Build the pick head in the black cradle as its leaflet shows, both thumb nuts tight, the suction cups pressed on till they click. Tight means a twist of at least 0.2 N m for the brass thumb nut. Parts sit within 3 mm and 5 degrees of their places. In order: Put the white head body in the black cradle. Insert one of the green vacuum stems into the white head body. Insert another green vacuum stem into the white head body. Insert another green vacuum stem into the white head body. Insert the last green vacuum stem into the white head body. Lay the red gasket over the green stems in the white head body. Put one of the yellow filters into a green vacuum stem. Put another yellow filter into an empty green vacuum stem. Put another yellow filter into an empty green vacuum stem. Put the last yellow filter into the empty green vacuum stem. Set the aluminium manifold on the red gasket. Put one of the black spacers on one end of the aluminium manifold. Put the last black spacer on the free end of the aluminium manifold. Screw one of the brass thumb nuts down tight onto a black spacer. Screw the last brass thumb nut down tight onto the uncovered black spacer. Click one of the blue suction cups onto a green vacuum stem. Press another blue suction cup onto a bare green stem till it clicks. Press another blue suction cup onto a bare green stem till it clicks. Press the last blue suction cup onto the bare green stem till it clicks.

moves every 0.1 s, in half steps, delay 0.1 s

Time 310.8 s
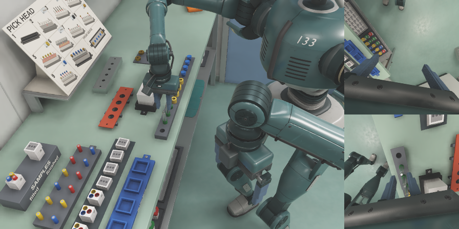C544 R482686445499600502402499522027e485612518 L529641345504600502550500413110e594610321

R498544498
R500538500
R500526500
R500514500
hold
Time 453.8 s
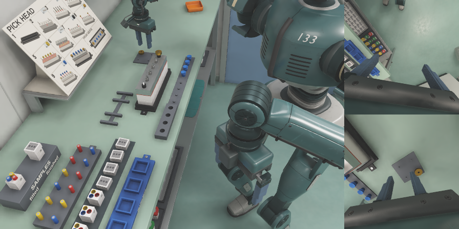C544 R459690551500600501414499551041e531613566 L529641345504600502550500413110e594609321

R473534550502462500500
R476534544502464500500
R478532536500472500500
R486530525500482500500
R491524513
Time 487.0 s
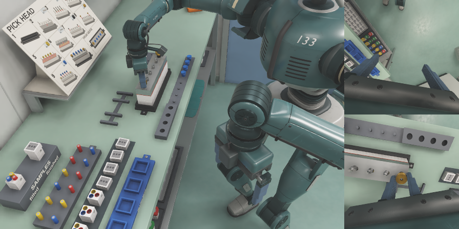C544 R463681473499600499506499400026e496626540 L529641345504600502550500413110e594610321

R500500498500614500500
R500500500500612500500
R500500500500610500500
R500500498500612500500
R498500498500614500500e496494496
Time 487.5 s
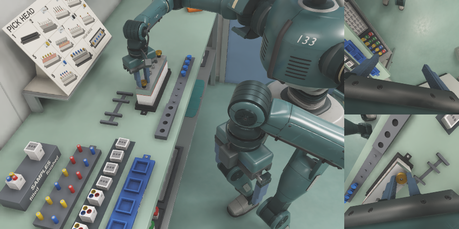C544 R463681473499600500418499443026e496626541 L529641345504600502550500413110e594609321

R498500498500614498500
R498500498500614500500
R498500498500614500500
R498500498500614500500
R498500498500614500500
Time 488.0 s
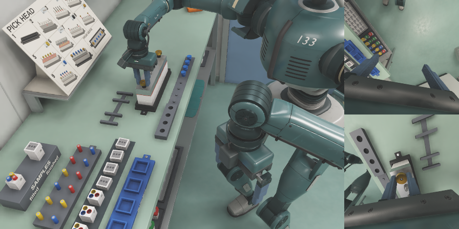C544 R464681473500600502409499542026e496626541 L529641345504600502550500413110e594610321

R498500498500612500500
R498500500500612500500
R498500500500612500500
R498500500500614500500e498494498
R498500500500612500500
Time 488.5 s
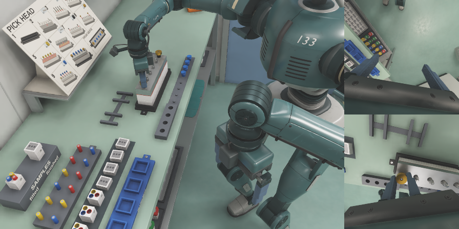C544 R464681473502600501490499599026e496627541 L529641345504600502550500413110e594610321

R498500500500614500500
R498500500502612500500
R500500500502614500500
R500500500500614500500
R500500500500614500500
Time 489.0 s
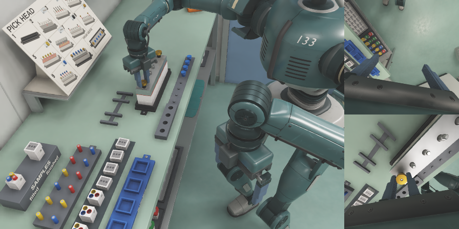C544 R464681473502600500580499561024e496627540 L529641345504600502550500413110e594610321

R500500500500606500500
R500500500500496500500
hold
hold
hold
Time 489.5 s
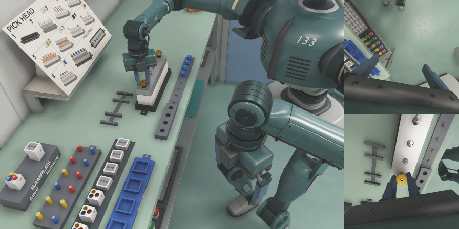C544 R464681473502600499597499525024e496628540 L529641345504600502550500413110e594610321

hold
R500500500500508500500
R500500500500516500500
R500500500500514500500
hold
hold
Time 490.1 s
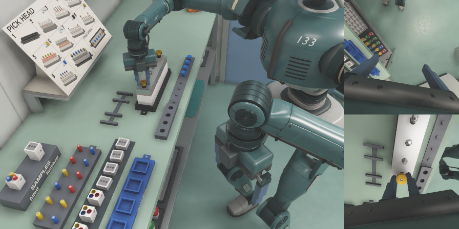C544 R464681473501600499598499519024e496628540 L529641345504600502550500413110e594610321

hold
hold
R500500500500504500515
R500500500500504500514
R500500500500502500500
hold
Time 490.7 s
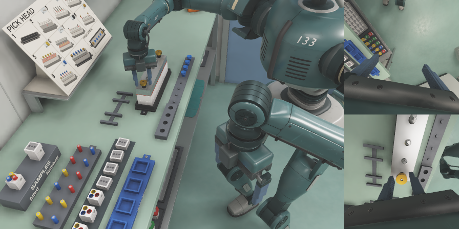C544 R464681473501600499599499517038e496628540 L529641345504600502550500413110e594610321

R500500500500480500500
R498500500500444500500
R500500500500418500500
R500500500500408500500
R502500500500408500500
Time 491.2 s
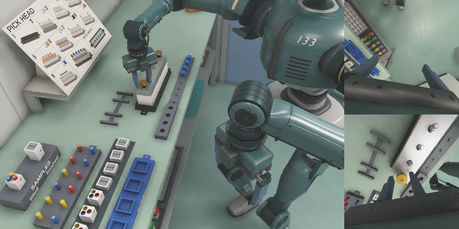C544 R463681473502600499587499550038e496628540 L529641345504600502550500413110e594610321

R502500500500408500500
R500500500500410500500e500490502
R500500500500408500500
R500500500500410500500
R500500500500408500500
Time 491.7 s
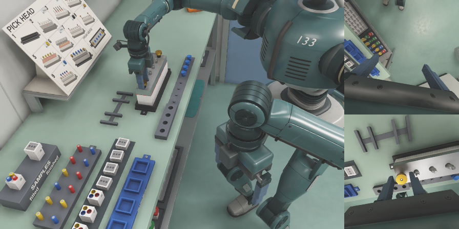C544 R464681473502600501522499598038e496627540 L529641345504600502550500413110e594610321

R500484502500430500500
R500458504500464500500
R507450513500484500500
R520468526500482500500
R530492539500474500500
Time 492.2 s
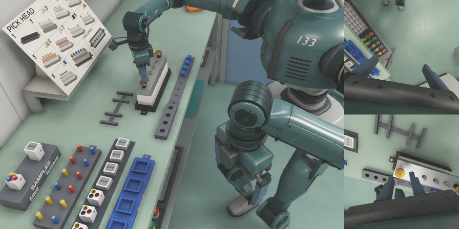C544 R464674474501600502470499596038e497625541 L529641345504600502550500413110e594610321

R538508546500468500500
R543518550500464500503
R543522548500464500500
R545522551500464498500
R543520552500464498500
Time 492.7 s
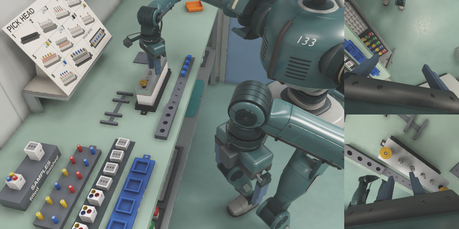C544 R475676487500600502442498581038e508622553 L529641345504600502550500413110e594610321

R543520554500464500503
R541520554500464500496
R541522554500464500500
R543520554500464500500
R543518550500464500500
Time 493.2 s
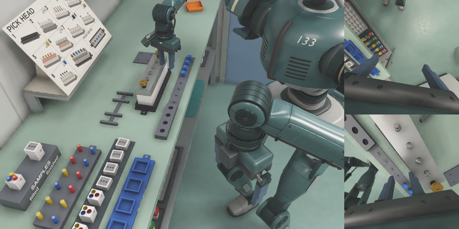C544 R485681500499600502420499560036e524616564 L529641345504600502550500413110e594610321

R543518550500464498500e570476523
R543520550500464498500
R541522550500466500500
R536532544500470500500
R523546528500480500500
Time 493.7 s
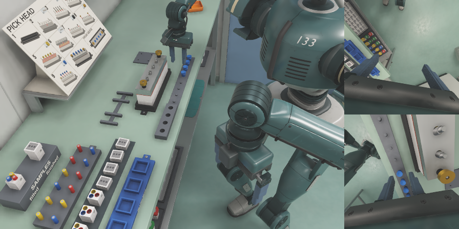C544 R496687514499600501405499531036e543608569 L529641345504600502550500413110e594610321

R513552513500490500500
R506548505
R502534500
R500516500
hold
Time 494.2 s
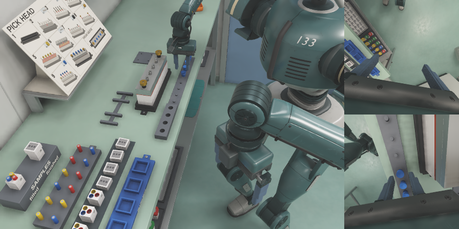C544 R500699518499600501402499522036e544606569 L529641345504600502550500413110e594610321

hold
R504514498
R508530497502500498500
R506536497
R502530498
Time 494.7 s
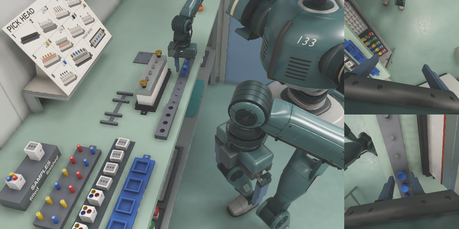C544 R501703517500600502402499522036e541607569 L529641345504600502550500413110e594610321

R500516500
R502506500
Re504506502
R500500500500500500473
hold
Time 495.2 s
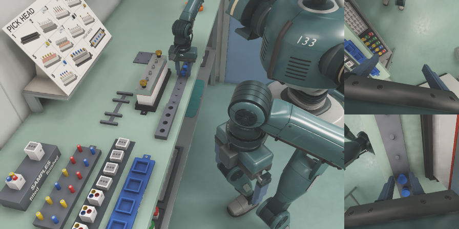C544 R501706517500600502402499522036e539608568 L529641345504600502550500413110e594610321

hold
hold
hold
hold
R500496500
R500472500
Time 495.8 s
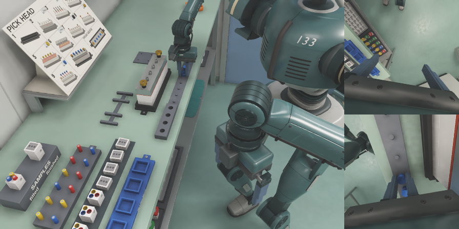C544 R501706517500600502402499522020e539609568 L529641345504600502550500413110e594610321

R498444500
R486424497
R471414493
R449418489500500500500
R431428485
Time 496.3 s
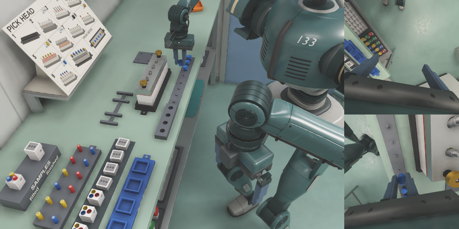C544 R497689516499600502402499522020e544607569 L529641345504600502550500413110e594610321

R421434486e445530491
R421436488e445532491
R429442489
R441456488
R463484490
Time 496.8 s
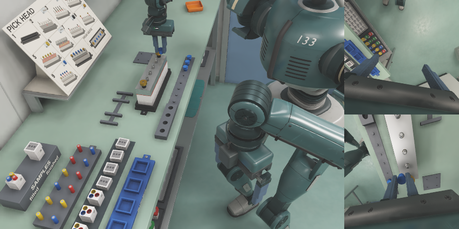C544 R478672513500600502402499522020e532613567 L529641345504600502550500413110e594610321

R478504494
R492510499
hold
R500500500
hold
R500500500
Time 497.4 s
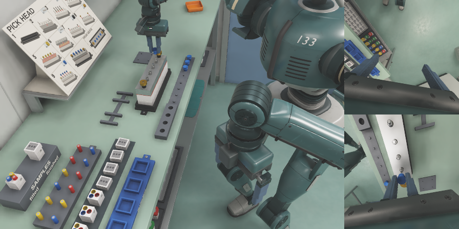C544 R474672512499600502402499522020e527615565 L529641345504600502550500413110e594610321

R498504498
R498508498
R498512500
R500512502
R500512500
R500512498
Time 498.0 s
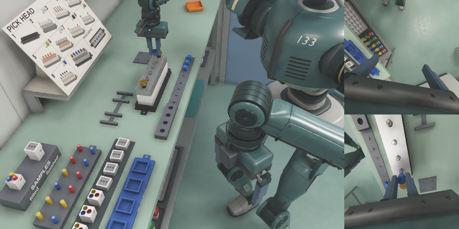C544 R473674512499600502402499522020e526615565 L529641345504600502550500413110e594610321

R500510498
R500510500
R500510502
R500508502
R500510500
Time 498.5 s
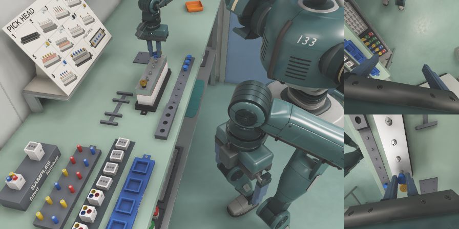C544 R474677512499600502402499522020e526615565 L529641345504600502550500413110e594610321

R500512500
R502512500
R500510500
R500508500
R500508502
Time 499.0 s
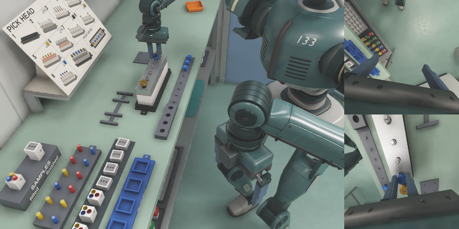C544 R474679512499600502402499522020e526615565 L529641345504600502550500413110e594610321

R500500500
hold
hold
hold
hold
hold
